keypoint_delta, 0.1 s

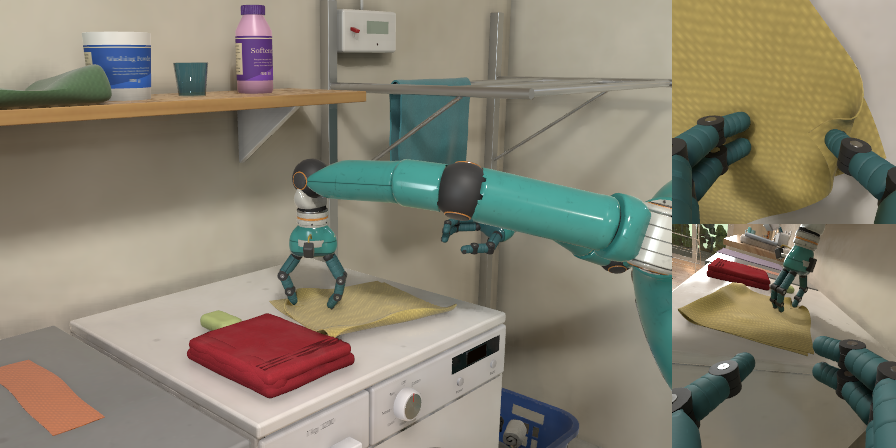R 257 381 1473, -84 17 -52, -54 -33 77, 45, tips 0 -32 145, 12 30 146, -12 30 146. L -44 449 1301, 1 100 1, -99 0 13, 58, tips 0 41 145, 12 -34 146, -12 -34 147. Camera 1317, 0 23 97, 100 0 0

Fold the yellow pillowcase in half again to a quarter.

R500500500502502496497499503t500500500i500500500m500500500 L497502501488500502512500498t500505500i500492500m500493500
